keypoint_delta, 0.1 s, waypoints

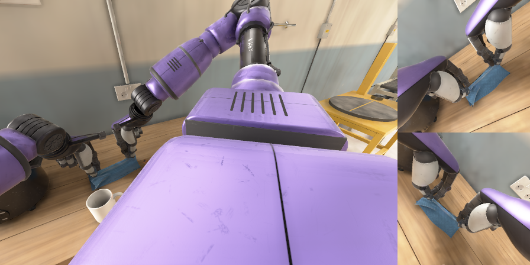R -327 536 612, -1 100 -5, -82 2 58, 0, tips 26 73 218, 42 87 219, 11 91 220, -18 75 98, -39 74 89. L -451 544 495, 5 100 1, 51 -1 -86, 0, tips 28 -74 215, 42 -95 219, 11 -93 217, -18 -75 98, -39 -73 89. Camera 1453, 1 56 83, 100 -1 0

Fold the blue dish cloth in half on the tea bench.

R487530516490501504489499504t501518493i497491497m499491496r500500499l501500500 L487522510494501512493499511t501489496i498507498m500504498r500500500l501500500
